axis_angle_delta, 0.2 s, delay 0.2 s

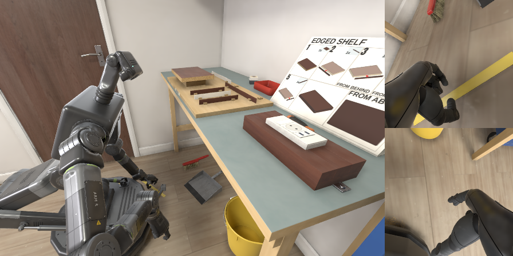R 331 -240 340, -41 28 -87, 71 -50 -50, 96, tips 15 -12 123, 24 104 125, 6 106 125, -10 40 66, -21 39 60. L 252 322 23, -6 0 -100, -74 -67 5, 16, tips 17 -25 106, 17 -69 108, 7 -43 74, -10 -40 66, -22 -39 60. Base. Camera 443 -743 1147, 13 86 -49, 98 -17 -3

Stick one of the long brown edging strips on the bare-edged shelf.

right position: 0.0 0.0 0.0; rotation: -0.01 -1.00 0.03 0.1; thumb: 0.0 0.0 -0.1; index: 0.0 0.2 -0.1; middle: 0.0 0.0 0.0; ring: 0.0 0.1 0.0; little: 0.0 0.0 0.0
left position: -0.4 0.4 -1.1; rotation: 0.91 0.42 0.00 1.5; thumb: 0.0 0.0 0.0; index: 0.0 0.0 0.0; middle: 0.0 0.0 0.0; ring: 0.0 0.0 0.0; little: 0.0 0.0 -0.1
base: 0.0 0.0 0.0
